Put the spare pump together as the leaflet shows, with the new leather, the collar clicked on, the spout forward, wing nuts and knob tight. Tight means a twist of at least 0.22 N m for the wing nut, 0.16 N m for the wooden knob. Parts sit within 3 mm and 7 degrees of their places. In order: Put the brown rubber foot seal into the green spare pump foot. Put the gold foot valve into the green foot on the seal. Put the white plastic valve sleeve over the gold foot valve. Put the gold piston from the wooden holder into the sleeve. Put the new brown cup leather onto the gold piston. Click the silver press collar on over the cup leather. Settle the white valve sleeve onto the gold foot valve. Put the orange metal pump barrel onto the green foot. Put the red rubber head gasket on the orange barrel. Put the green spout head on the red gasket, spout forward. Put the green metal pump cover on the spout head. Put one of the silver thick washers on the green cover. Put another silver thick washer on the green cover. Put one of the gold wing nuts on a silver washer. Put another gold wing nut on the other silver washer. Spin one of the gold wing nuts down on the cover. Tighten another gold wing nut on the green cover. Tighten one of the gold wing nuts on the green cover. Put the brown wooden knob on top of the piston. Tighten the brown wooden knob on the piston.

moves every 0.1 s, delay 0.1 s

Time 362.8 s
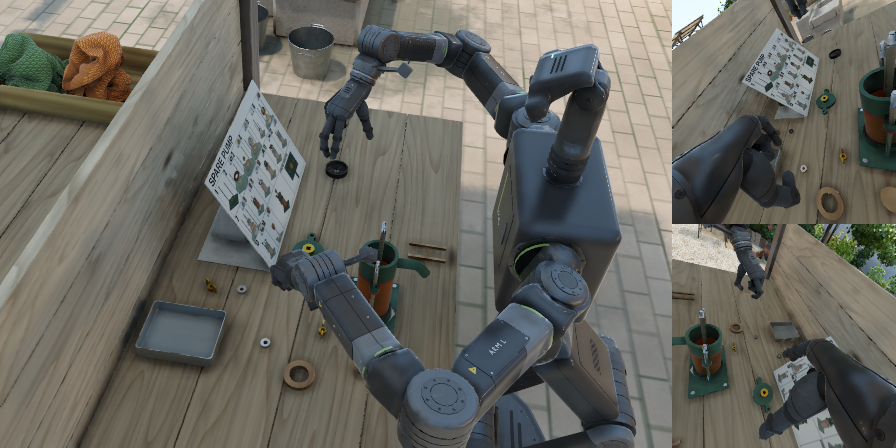C545 R521728538511598483425497434096t515488623i524603625m507606625r490540566l479539560e592709604 L500753451504600509547506412025t517481606i517425608m506456574r490460567l479461559e546697355

R489493547506492509500 L504527546500497499500
R490494542506492509500 L503527546501497499500
R492496532505493508500 L502526546501497499500
R494497522503495507500 L501525546501496498500e475509542
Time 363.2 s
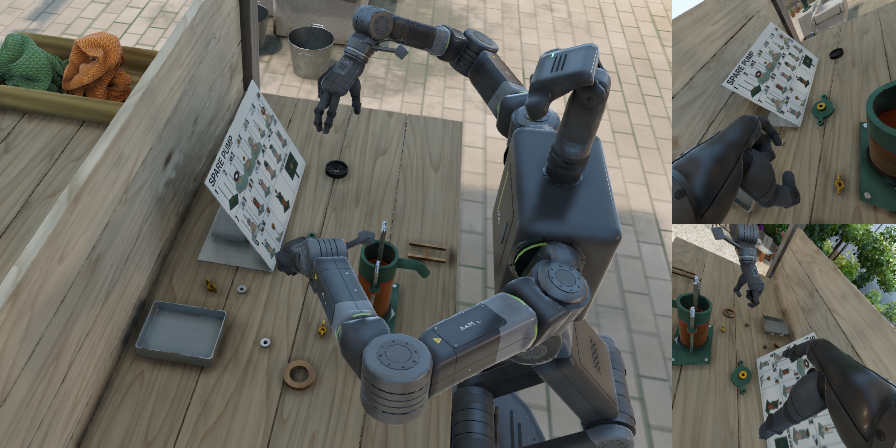C545 R516726557500600491433493426096t515488623i524603625m507606625r490540566l479539560e596709605 L501764470506599509550505414025t517481606i517425608m506456574r490460567l479461559e534699369

R497498511502497504500 L501524547501496497500
L501522547502496497500
L501522546503496496500
L501521544503496494500
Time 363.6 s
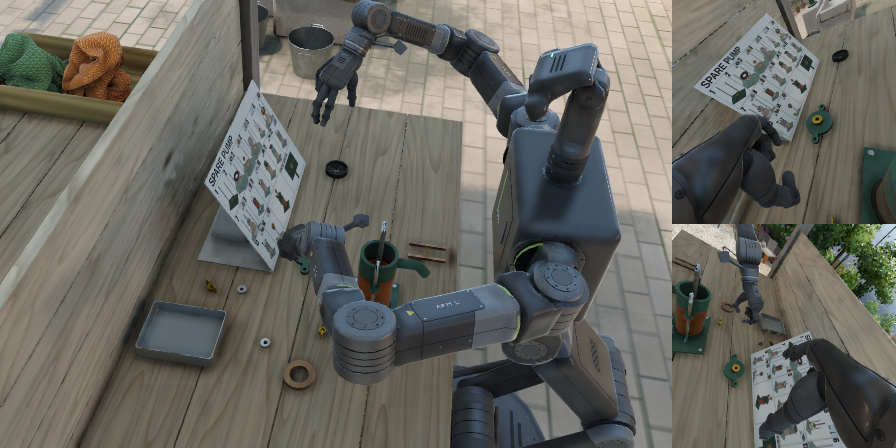C545 R514726562495600492436491424096t515488623i524603625m507606625r490540566l479539560e597709605 L501774490510599511555504416025t517481606i517425608m506456574r490460567l479461559e524704387

L500521545504495493500e491520543
L499520547505494492500e494521544
L498520548506494491500e497525544
L498521547507494489500e500528543
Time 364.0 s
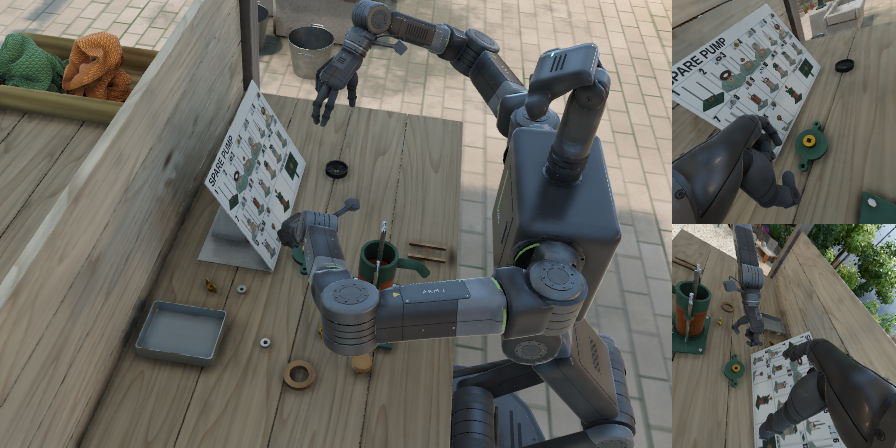C545 R514726562495600493436491424096t515488623i524603625m507606625r490540566l479539560e597709605 L501783509520596517561502421025t517481606i517425608m506456574r490460567l479461559e520712405

L499522543507494489500
L501523537507493490500
L501524519
L500525501502498499500
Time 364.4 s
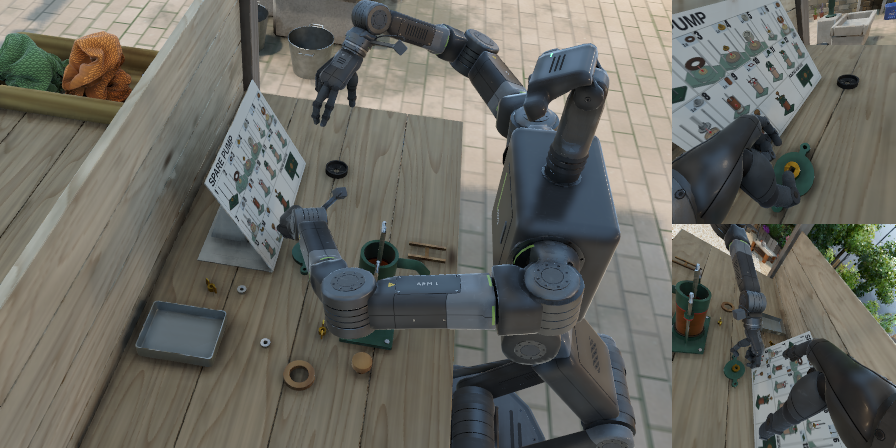C545 R514726562495600493436491424096t515488623i524603625m507606625r490540566l479539560e597709605 L502792527532590528567499426025t517481606i517425608m506456574r490460567l479461559e521724421

L499517493
R501498498
hold
hold
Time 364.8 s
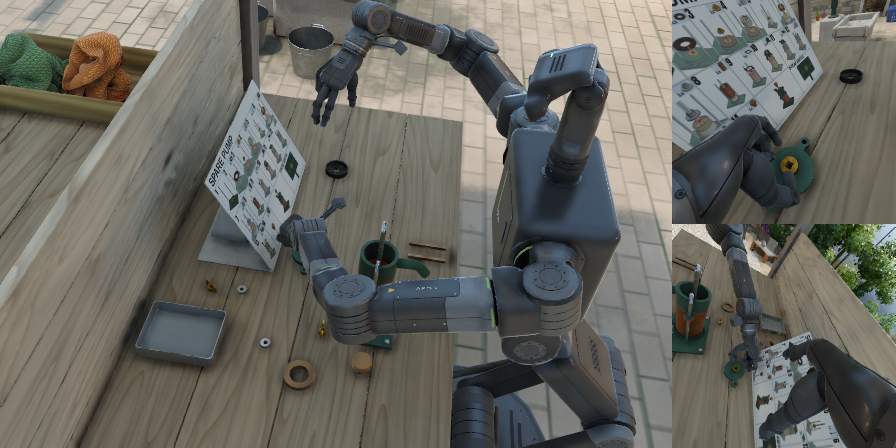C545 R514726562495600493436491424096t515488623i524603625m507606625r490540566l479539560e597709605 L501798526532590529568500426025t517481606i517425608m506456574r490460567l479461559e522730422

hold
hold
hold
R501498497 L500498499
hold
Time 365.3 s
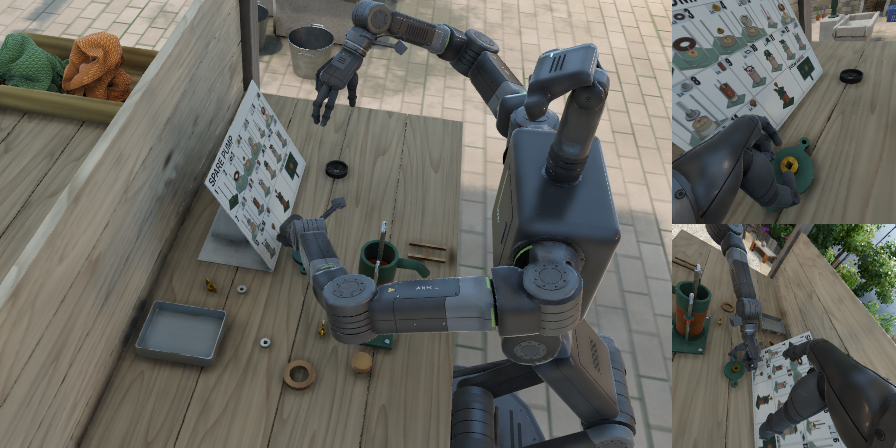C545 R514726562495600493436491424096t515488623i524603625m507606625r490540566l479539560e597709605 L501798526532590529568500426025t517481606i517425608m506456574r490460567l479461559e522729422

R501498497 L501498499
hold
hold
hold
L501507498
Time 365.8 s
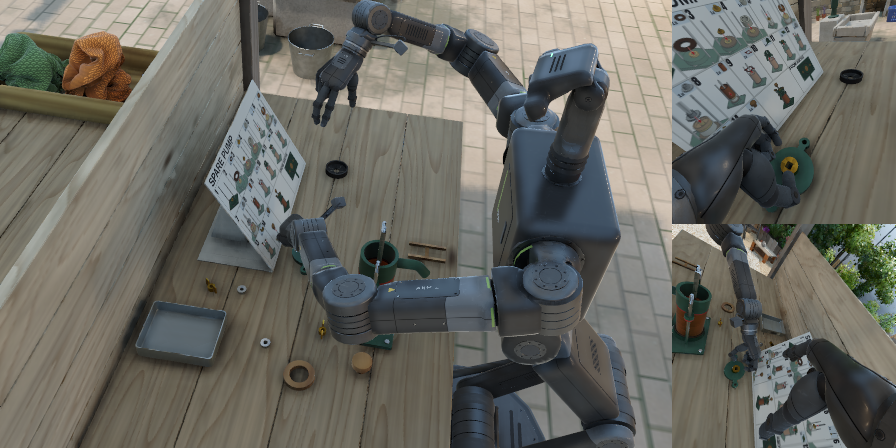C545 R514725561495600493436491424096t515488623i524603625m507606625r490540566l479539560e597709605 L501798526532590529568500426025t517481606i517425608m506456574r490460567l479461559e522729422

L501515497
L502521498500499499500e504511506
L501521499
L501519500
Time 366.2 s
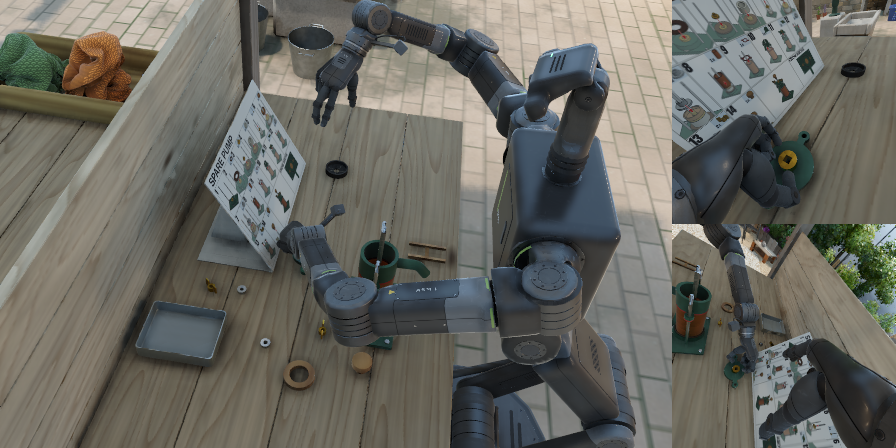C545 R514725561495600493436491424096t515488623i524603625m507606625r490540566l479539560e597709605 L502805526532590529568499427025t517481606i517425608m506456574r490460567l479461559e523732423

L501514500
L501507500
L500501499
Li499499500
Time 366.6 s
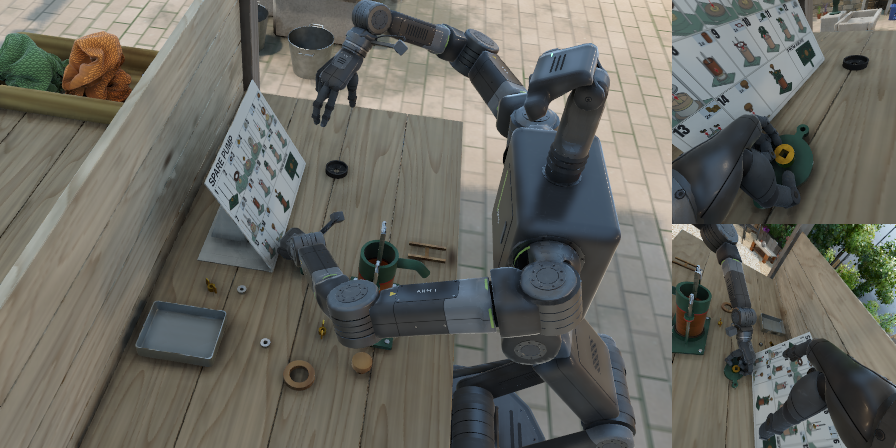C545 R514725561495600493436491424096t515488623i524603625m507606625r490540566l479539560e597709605 L502810526532590529568499427025t517481606i517426607m506456574r490460567l479461559e524736424

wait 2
Lt500496500i500504501
hold
Lt500496500i500505500
Li501505500
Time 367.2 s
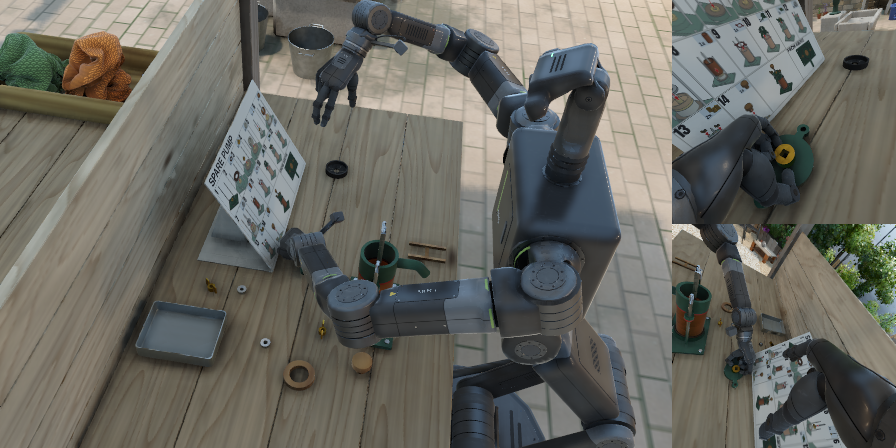C545 R514725561495600493436491424096t515488623i524603625m507606625r490540566l479539560e597709605 L501810526532590529568499427020t517478606i517429608m506456574r490460567l479461559e524736424

Li501505500
Lt500497500i500499500
Lt500497500i500499500
Lt500496500
Lt500496500
hold
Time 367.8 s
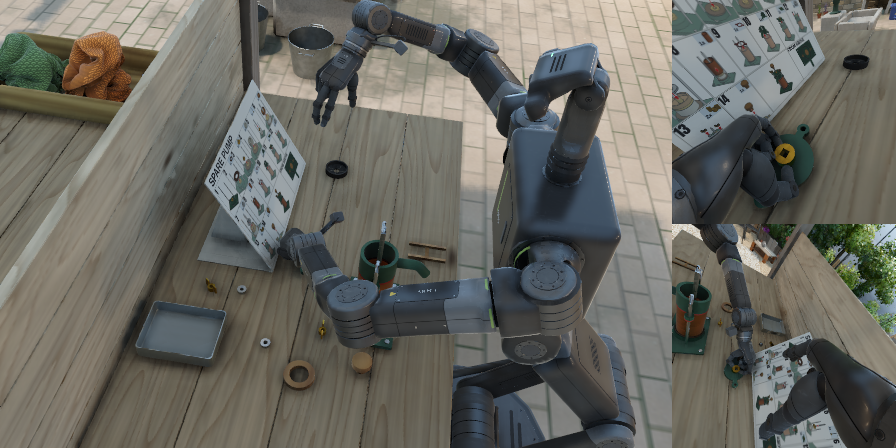C545 R514725561495600493436491424096t515488623i524603625m507606625r490540566l479539560e597709605 L502810526532590529568499427015t517473606i517430608m506456574r490460567l479461559e524736424

Lt500497500
Lt500499499i500503499r500500499
Lt500493497i501510497m500500497r500500497l500500498
Lt501487494i502515493
Lt501490496i502511495m500500497r500500497l501500497
Lt501488495i502513495m500500497r500500497
L501496500t501489495i502512495m500500497r500500497l501499497
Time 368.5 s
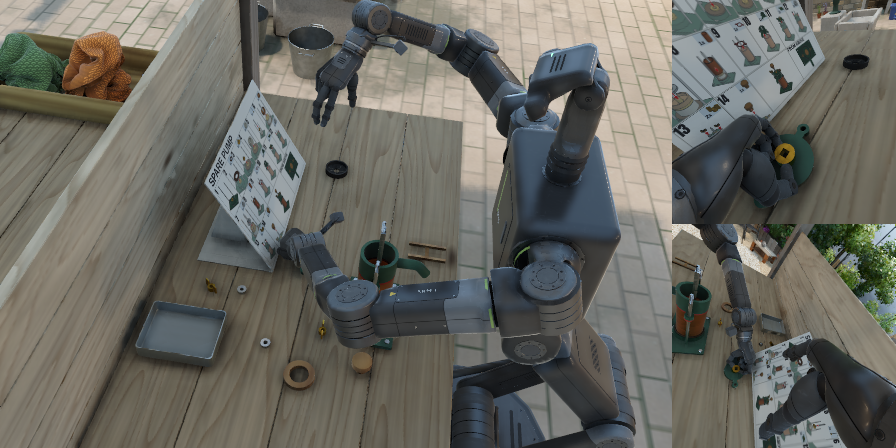C545 R514725561495600493436491424096t515488623i524603625m507606625r490540566l479539560e597709605 L501810526532590529568499427013t517471606i517432607m506456571r490460563l479461557e524736424

L500491500t500494497i501507497m500500497r500500497
L500484502t500493497i501508497m500500497r500500497l500500498
L499476502t501491496i502509496m500500497r500500497l500500498
L502470498t502489495i502510495m500500497l500500498e494482494
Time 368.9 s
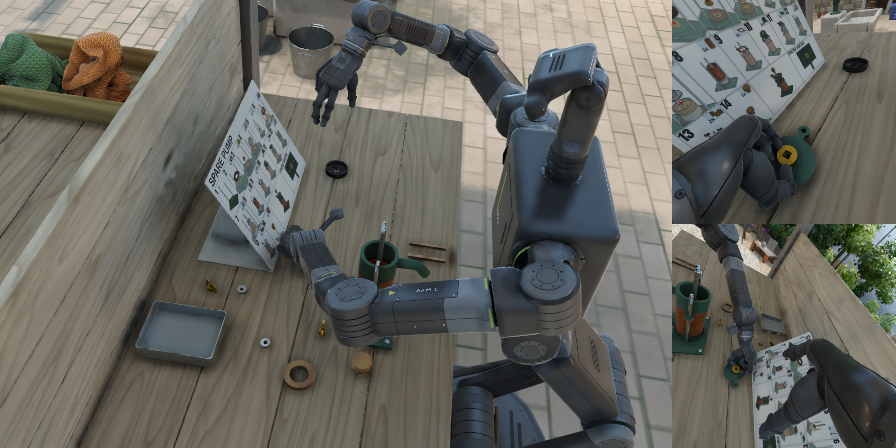C545 R514725561495600493436491424096t515488623i524603625m507606625r490540566l479539560e597709605 L501806527532590529568499427009t517469605i518435606m506456567r491460559l479460554e524735424

L505469492501501500500t502490496i502509496m500500497r500499498l500499498e492479489
L510465488t501491497i501508497m500499498
L513461484501501499500t499506505i499498505m500500510r499500508l500501508
L516454481t499506505i499499506
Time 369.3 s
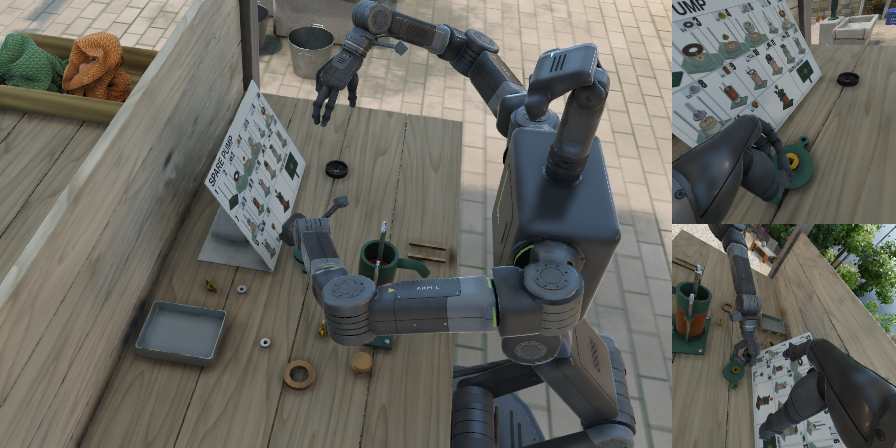C545 R514726561495600493436491424096t515488623i524603625m507606625r490540566l479539560e597709605 L504793524532590530568500427000t519458602i520446602m506456564r491460558l479460552e521727419

L518452480501500498500t499503504l500501506
L519450480t499498501i500503501e498471473
L519451481501501498500t500496500i501505500e499469477
Re503497501 L519450479t500495500
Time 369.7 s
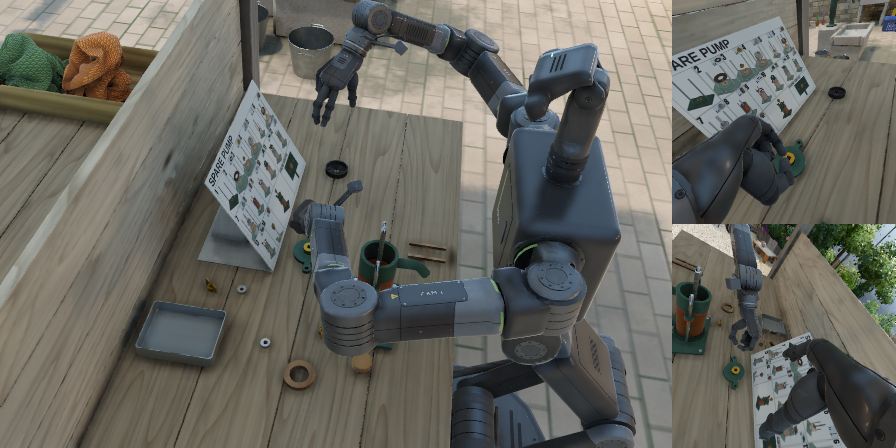C545 R514725561495600493436491424096t515488623i524603625m507606625r490540566l479539560e597709605 L511774516534589531568500427000t517462606i519445608m506456574r490460566l479461559e520716407

L519450477501501498500i500503500
L519449476t500499499i500502499
L521451475501501498500t501493495i501509495m500500498r500499498l500499498
L522453474t502486491i503514490m500500497r500500497l501500497
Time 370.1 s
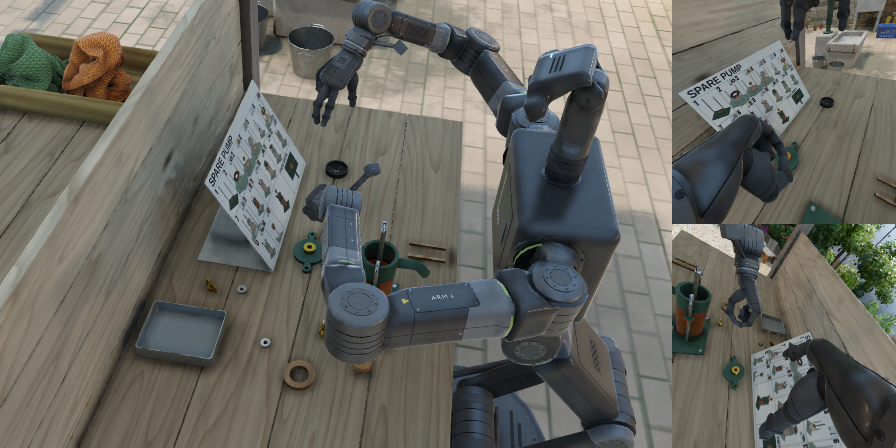C545 R514725561495600493436491424096t515488623i524603625m507606625r490540566l479539560e597708605 L519752506535588532567500426000t517459606i520448608m506456574r490460565l478461559e522702393

L523454473501502498500t503484490i503515489m500500497l501500497e512474472
L524456472t503484490i502515489m500500497r500500497l501499497e513476472
Re500498500 L526459471501501498500i503515489m500500497r500500497l501499498e515481471
L526465469501501498500m500500497l500500498e517486470
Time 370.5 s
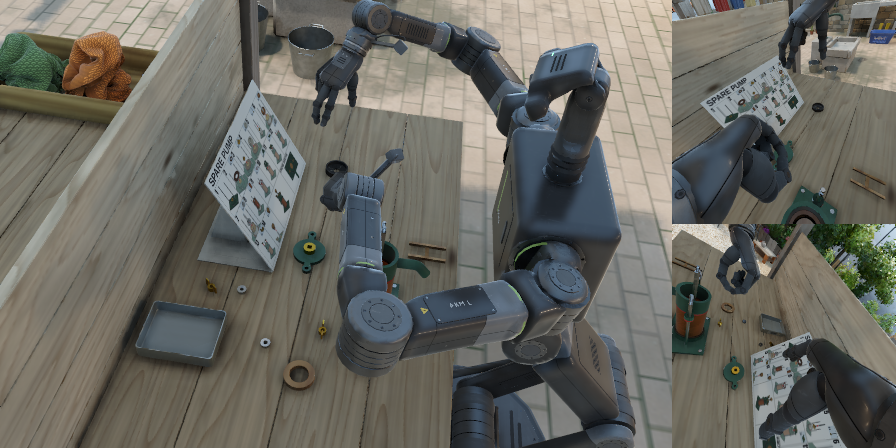C545 R514725561495600493436491424096t515488623i524603625m507606625r490540566l479539560e598707605 L528736497537587533566500425000t516458605i519449607m506456570r490460562l479460555e526694384

L526470467501501498500m500500497r500499497l500500498
L526484467501501498500m500500497r500499497l500500498
L524500470501501498500m500500497r500499497l500499498
L514515483m500500497r500499498l500499498
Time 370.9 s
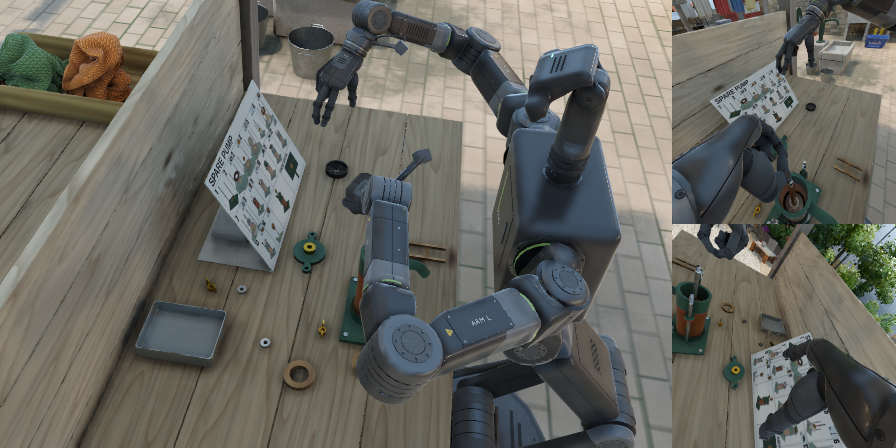C545 R514725561495600493436491424096t515488623i524603625m507606625r490540566l479539560e598708605 L538727484539586534566500425000t516458605i519449607m507456566r490459558l479460553e534690371

L503522497m500500497
L498517503500501499500m500499498r500499499l500499499
L499507502r500499499
L500500500m500499499r500499499
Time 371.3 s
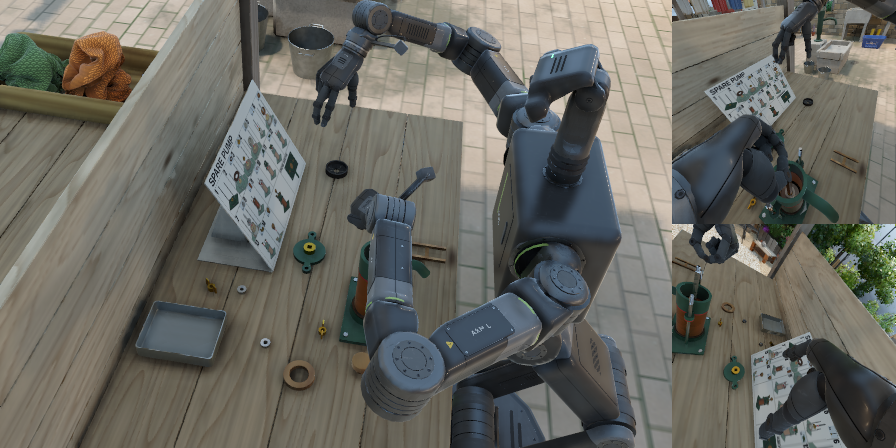C545 R514725561495600493436491424096t515488623i524603625m507606625r490540566l479539560e598708605 L540734482540585534565499424000t516458605i519449607m507455563r490458557l478459551e535695368

Lr500499499
hold
L497497504500500501500t504487492i503512491m500500501r500500501
L490494513499499501500t502501498i500498497m500502504r500501504l501502502
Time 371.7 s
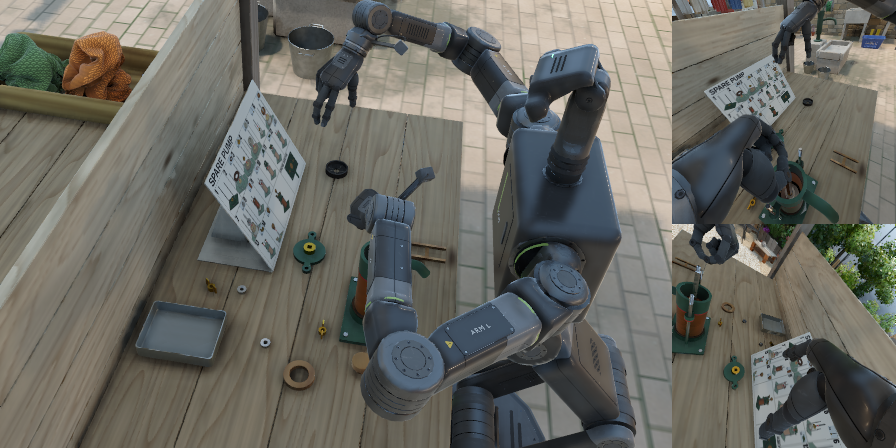C545 R514725561495600493436491424096t515488623i524603625m507606625r490540566l479539560e598708605 L540734482540585534565499424000t516458605i519449607m507455562r490457556l478458551e535695368

L482494523499499502500t500516501i498483500m500501506r500502508l501503505
L475500530499499502500t499522502i497479501m500501506r500501506l501502507e483495532
L472510534499498502500t499519502i497482501l500501506e482498537
L471519535t500510501i499490500m499500506r500500502l500500503
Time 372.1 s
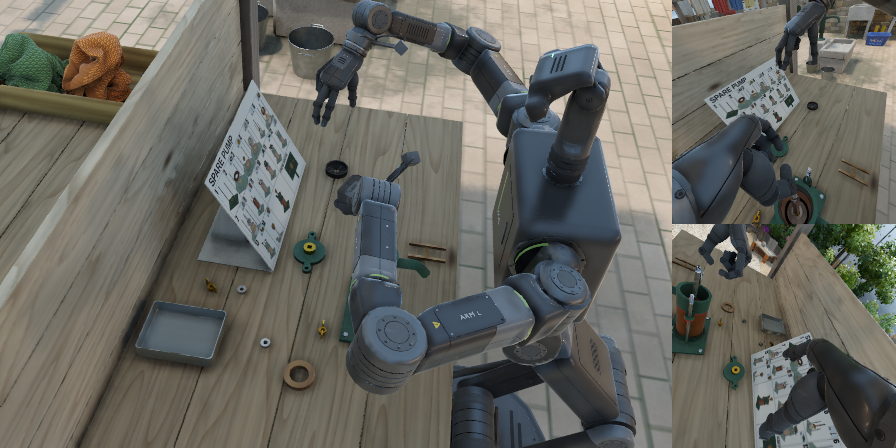C545 R514725561495600493436491424096t515488623i524603625m507606625r490540566l479539560e598708605 L530734494538587533566499425020t516477607i517430608m507456569r490459563l479461558e528693381

L473528534499498501500t501504500r500500502l500500502
L476533531499498502500
L478537529m500500501r500501501
L478539528499499502500r500501501e490521534
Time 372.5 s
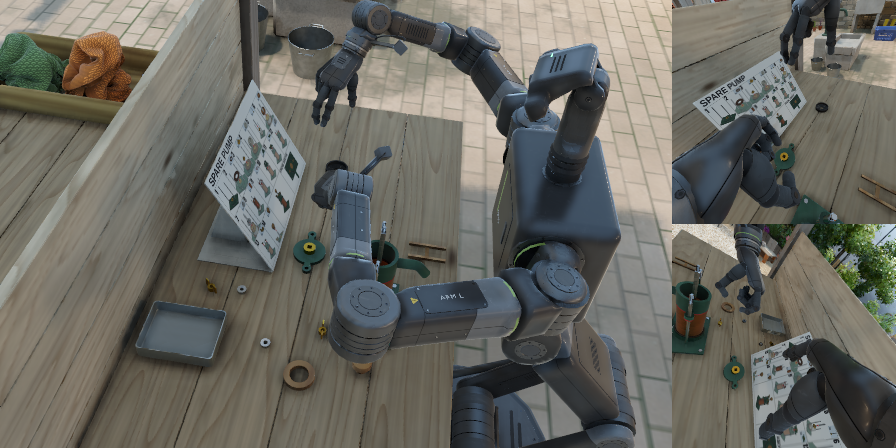C545 R514726561495600493436491424096t515488623i524603625m507606625r490540566l479539560e598707605 L521745506536588532568499426026t517481607i517425607m506456574r490459565l479461560e523697392

L479541526e493520531
Re500503500 L480541523500498502500
L482542521500498502500
L483545520
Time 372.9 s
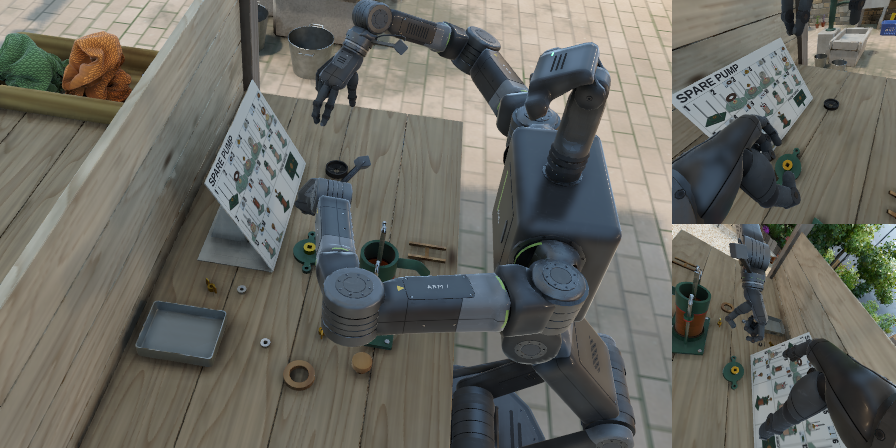C545 R514725561495600493436491424096t515488623i524603625m507606625r490540566l479539560e598707605 L512762517534588532569499427026t517481607i517425607m506456574r490460566l479461560e520706405

L483544520499499502500e500525530
L484547517e502525529
L485546515499498502500
L488545512
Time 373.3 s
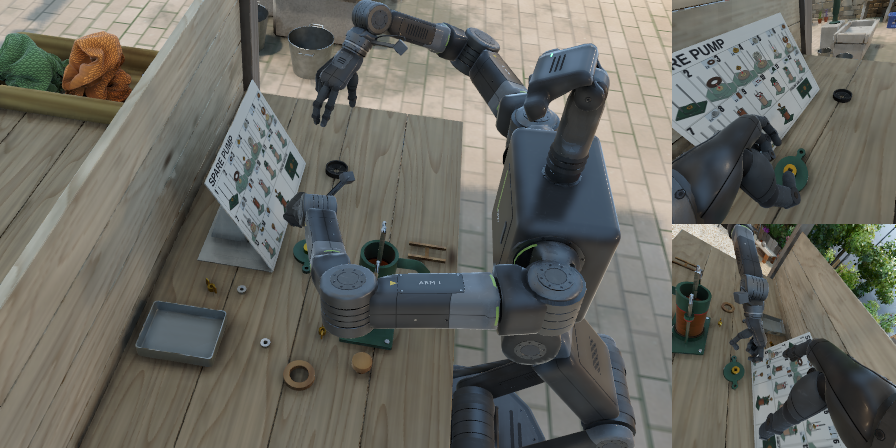C545 R514725561495600493436491424096t515488623i524603625m507606625r490540566l479539560e597708605 L505781525533590530569499428026t517481607i517425607m506456574r490460566l479461560e519716416

L493539507
L498532501
L501520497
hold
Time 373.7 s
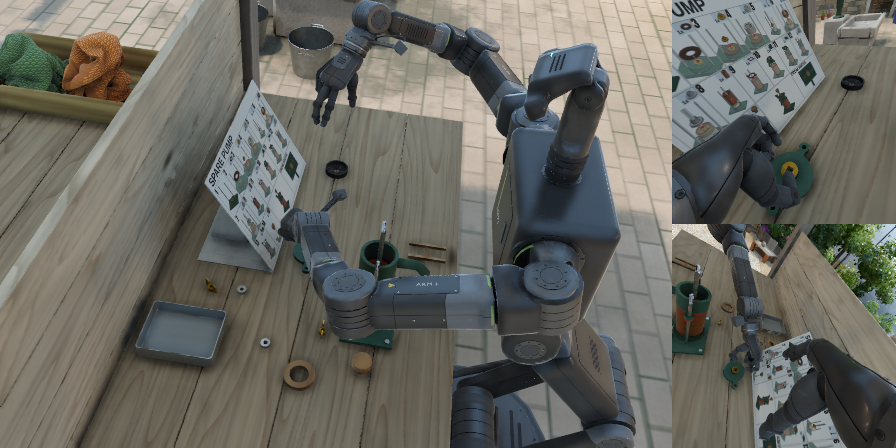C545 R514726561495600493436491424096t515488623i524603625m507606625r490540566l479539560e597708605 L502796528532590530570499429026t517481607i517425607m506456574r490460566l479461560e521727423

L501501498
hold
hold
L500507498
L500516497500500501500e503507504
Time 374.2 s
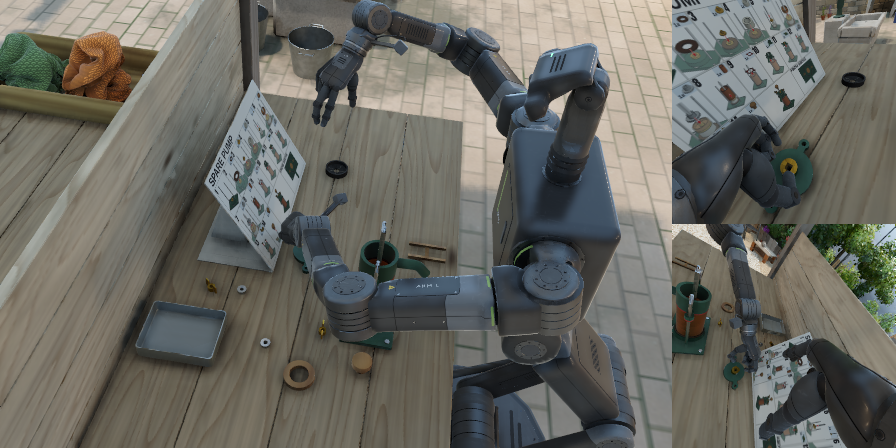C545 R514725561495600493436491424096t515488623i524603625m507606625r490540566l479539560e597708605 L502797528531590530570499429026t517481607i517425607m506456574r490460566l479461560e522729423

L501523498e504511506
L501523499e505512507
L501521499
L500515498
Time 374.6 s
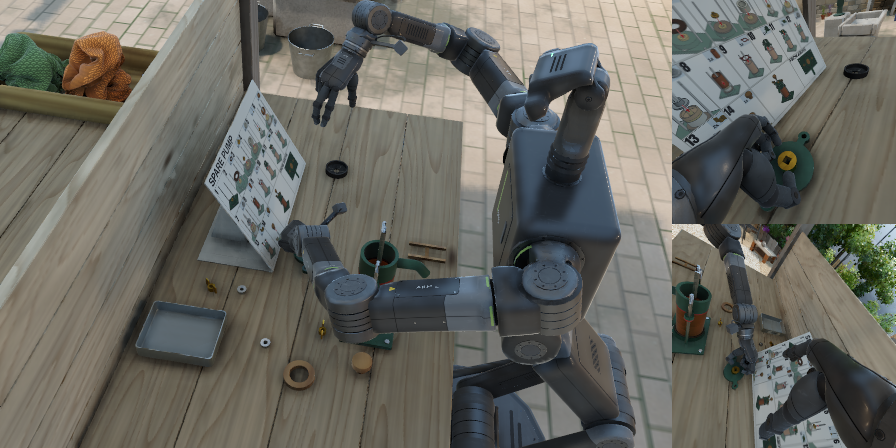C545 R514726561495600493436491424096t515488623i524603625m507606625r490540566l479539560e597708605 L502805527531590530570500429026t517481607i517425607m506456574r490460566l479461560e523733424

L501507499
L501502499
hold
hold
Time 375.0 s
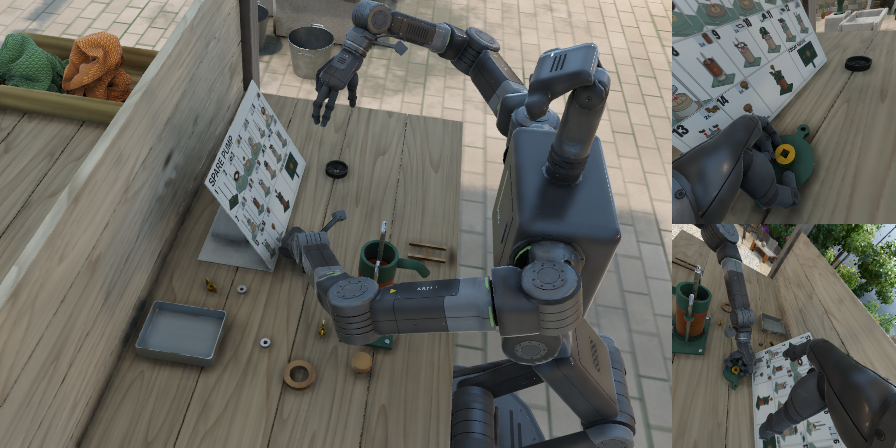C545 R514725561495600493436491424096t515488623i524603625m507606625r490540566l479539560e597708605 L502810527531590530570500429026t517481606i517425607m506456574r490460566l479461560e524735425

Lt500497500i500503500
Lt500495500i500505500
hold
Li501505500
Li501505500
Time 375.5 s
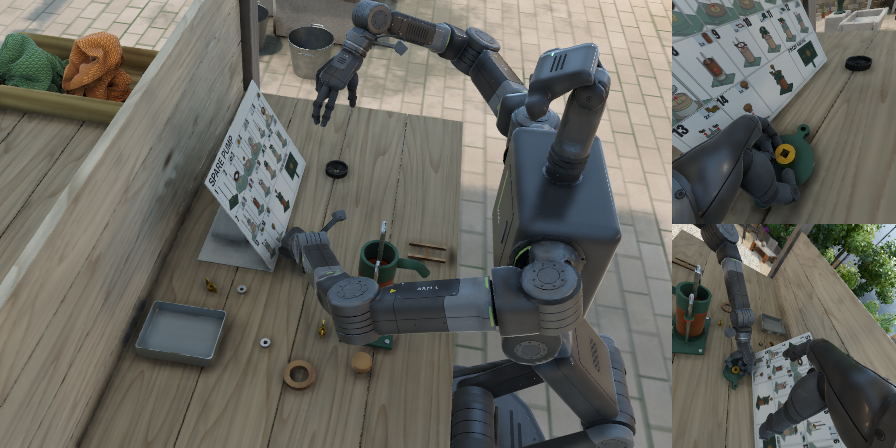C545 R514725561495600493436491424096t515488623i524603625m507606625r490540566l479539560e597708605 L502810527531590530570500429019t517477606i517431607m506456574r490460566l479461560e524735425

Lt500499500
Lt500497500i500499500
Lt500496500
Lt500496500
Lt500496500
hold
Lt500499499i500503499
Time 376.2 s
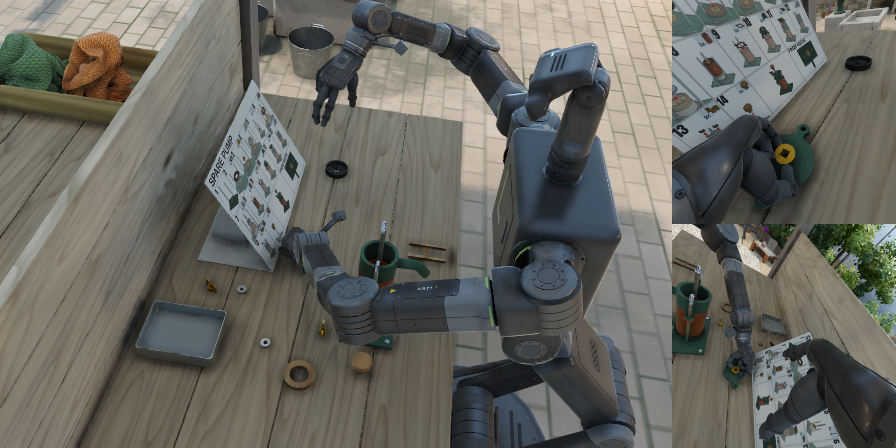C545 R514725561495600493436491424096t515488623i524603625m507606625r490540566l479539560e597708605 L502810527531590530570500429013t518472606i517432607m506456573r490460565l478461559e524735425

Lt500493497i501509497m500500497r500500498l500499498
Lt501487494i503515493r500500497l501500497
Lt501489496i502511496m500500497l501499497
Lt500494498i501506498m500500497r500500497l501499497
Lt500497499i500503499m500500499r500500499l500500499
Lt500500499i500501500m500500501r500500501l500500502
Lt500501500i500499500m500500502r500500502l500500502
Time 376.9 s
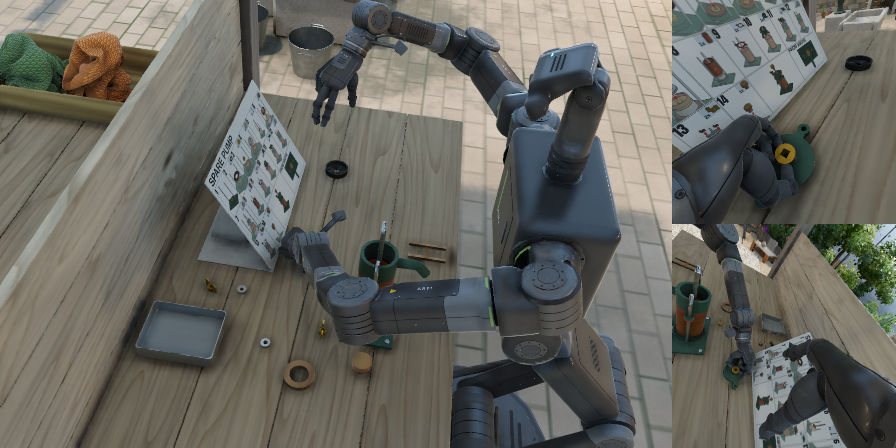C545 R514725561495600493436491424096t515488623i524603625m507606625r490540566l479539560e597708605 L502810527531590530570500429013t518472606i518432607m506456570r490460562l479460556e524735425

Lt500502500i500498500l500500501
Lt500503500i500497500
hold
hold
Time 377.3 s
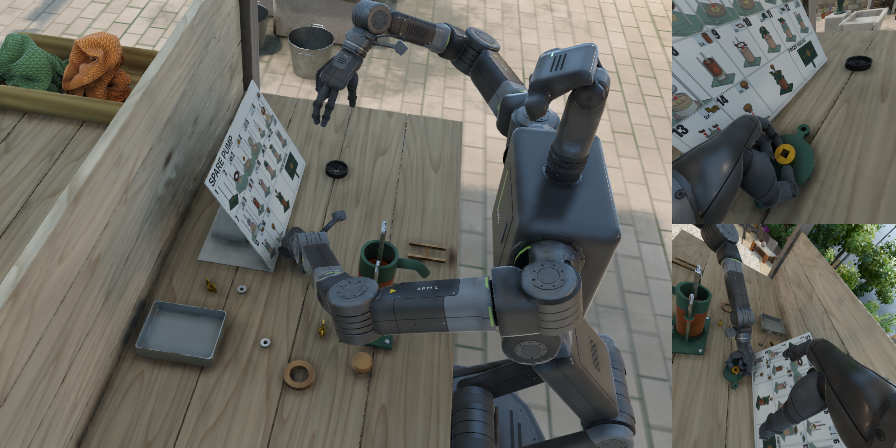C545 R514725561495600493436491424096t515488623i524603625m507606625r490540566l479539560e597708605 L502810527531590530570500429017t518475606i517430607m506456572r490460564l479460558e524735425

hold
L501499500
L502499501i499499500
L503500501
hold
